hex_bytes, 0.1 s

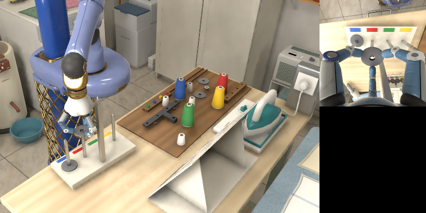R -234 769 894, 0 100 0, 97 0 26, 48, tips 0 -32 135, 27 15 133, -28 15 133. Base. Camera 916, 2 59 80, 100 -4 0

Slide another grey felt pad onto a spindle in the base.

8007FF8A3800800800B99800800800800800800800800800800800800
